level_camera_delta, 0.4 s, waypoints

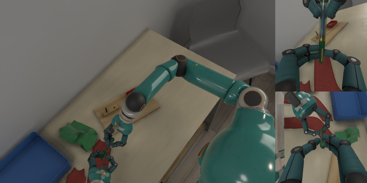R -145 1045 424, -44 84 -32, -74 -14 66, 4, tips 0 -10 145, 12 10 146, -12 11 147. L -186 1120 404, 5 34 94, 90 40 -19, 7, tips 0 13 129, 12 -11 130, -12 -11 130. Base. Camera 2010, -3 84 54, 100 4 0

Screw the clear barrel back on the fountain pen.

R498499499456583469496t500505498i500495498m500496499 L500500500500500500493t500487491i500510494m500510495 B500500500
